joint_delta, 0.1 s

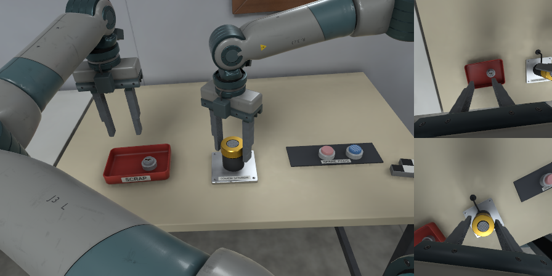R joints 101 -1 -102 79 -77 80 -48, 602 119 54, 0 0 -100, -82 -57 0, 68. L joints 96 44 -84 79 92 -100 17, 693 351 128, 0 0 -100, -31 -95 0, 52. Torso joints 577. Camera 48 327 563, 76 -20 -62, -32 -94 -8

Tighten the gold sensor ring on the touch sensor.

R484503524499480520146500
